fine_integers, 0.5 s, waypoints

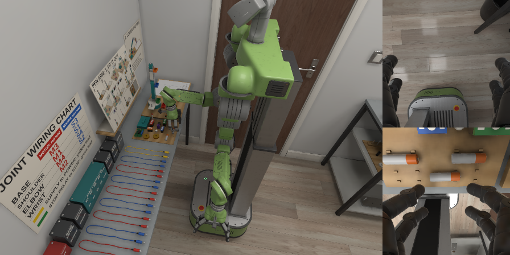R 379 -120 46, -18 0 -98, 1 -100 0, 56, tips 18 -36 147, 18 36 146, -18 36 147, -18 -36 147. L 88 490 22, 3 34 -94, 100 -9 0, 126, tips 18 74 147, 18 -74 147, -18 -74 147, -18 74 147. Base. Camera 157 902 1082, 8 -70 -71, -99 -16 4
37886,-11951,4552,-31291,-86,2784,5558,1829,-3607,14671,1842,3551,14650,-1842,3551,14657,-1842,-3560,14651,8798,49044,2161,-21242,-19402,-3741,12610,1842,7399,14658,1842,-7405,14655,-1842,-7405,14655,-1842,7407,14654,0,0,0

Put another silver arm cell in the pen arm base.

37998,-11825,1376,-31290,-225,2662,5593,1830,-3632,14673,1842,3591,14654,-1842,3591,14661,-1842,-3597,14655,8810,49044,2158,-21245,-19404,-3739,12610,1842,7401,14657,1842,-7407,14654,-1842,-7407,14654,-1842,7409,14653,7,-13,1
